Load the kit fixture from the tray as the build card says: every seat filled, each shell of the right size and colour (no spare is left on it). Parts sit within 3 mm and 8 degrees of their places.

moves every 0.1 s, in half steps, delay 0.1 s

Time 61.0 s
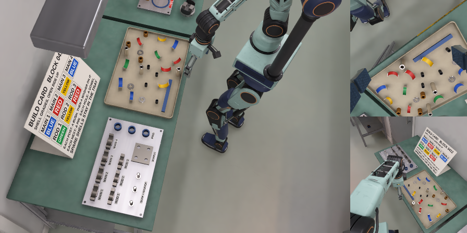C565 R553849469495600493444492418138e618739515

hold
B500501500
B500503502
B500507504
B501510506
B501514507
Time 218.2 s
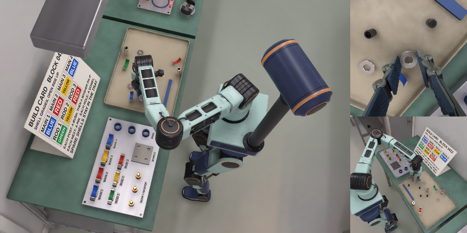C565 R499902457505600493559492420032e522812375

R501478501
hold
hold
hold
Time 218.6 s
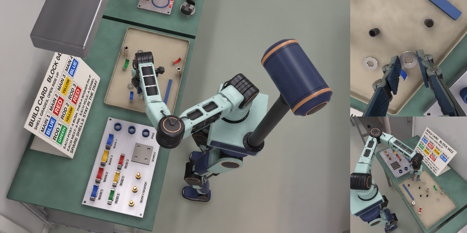C565 R499898457505600493559492420032e522809375

hold
R499488499
R499472499
R500458492
R500456480
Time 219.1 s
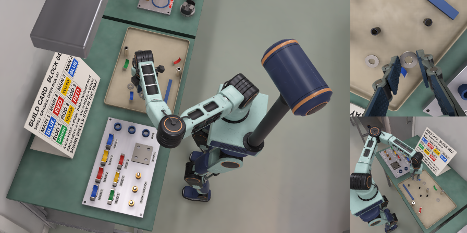C565 R499894456505600493559492419032e523808375

R496466459e530488468
R495480438e542500454
R491490414e558504439
R490496401e565500440
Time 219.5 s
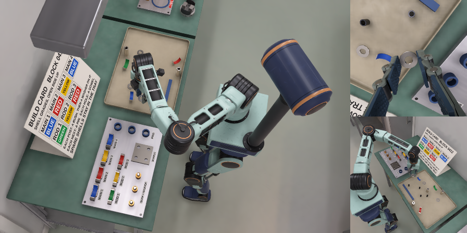C565 R498887446505600494559492419032e530805368

R490500392e572504439
R493504390e573506446
R495502391e573506452
R496498390499500499500e574504456
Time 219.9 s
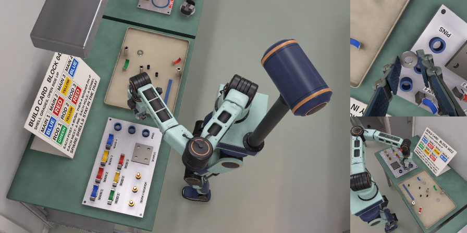C565 R496887423505600494559492419032e545806354

R496498392e566508464
R495498399e558508471
R493498395e556506477
R493498392e555506480
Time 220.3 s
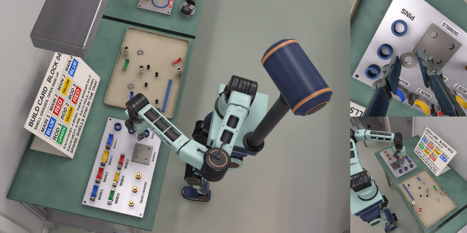C565 R495887400506600494559492419032e560808346

R497500391e553506482
R499502392e551508484
R499506392e541510488
R499510392e533512491
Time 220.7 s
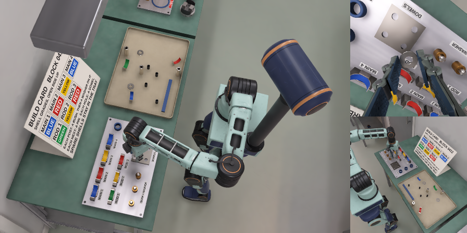C565 R494887376506600494559492419032e572810342

R495506391e527506493
R492500394e516506496
R493498395e509508497
R495500399e506510497
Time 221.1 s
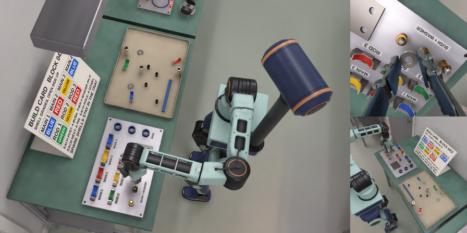C565 R493888353506600495559492419032e578812340

R496502409
R496504426
R495506449
R496508470
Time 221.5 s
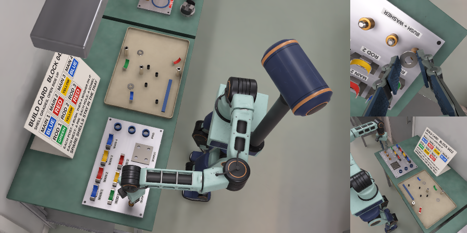C565 R492888335506600494559492419032e578814340

R497514489
R497516497
R499512501
hold
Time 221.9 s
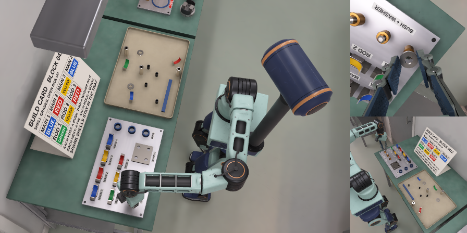C565 R491891332506600494559492419032e578815340

R500502500
hold
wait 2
R503504500
R504510499
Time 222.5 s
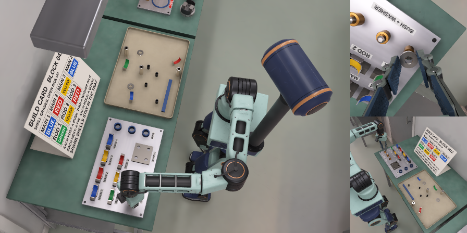C565 R491892332506600494559492419032e577816340

R504512499
R501512499
R500512500
R500514500
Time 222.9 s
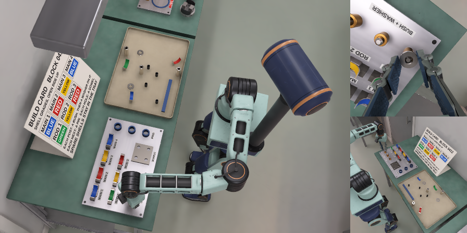C565 R492894332505600494559492419032e578817339

R500514500
R499512501
hold
hold
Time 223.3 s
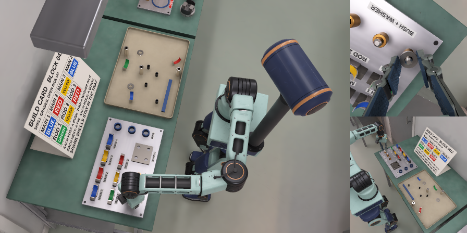C565 R492897332506600494559492419032e578818339

hold
R500500500500500500515
R500500500501500499513
hold
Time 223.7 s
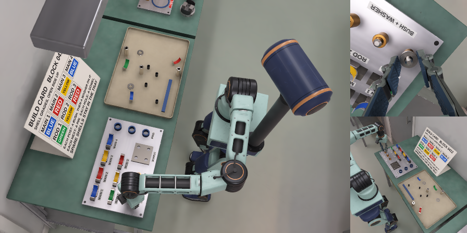C565 R492897332506600494559491419037e578818339

R500500500500500500500
hold
hold
R501488501
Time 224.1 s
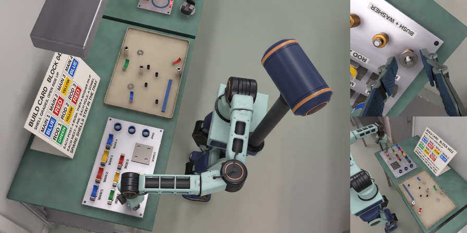C565 R492897332506600494559492419045e577818339

R501474501e503494500
R500466506
R497466511
R497476528
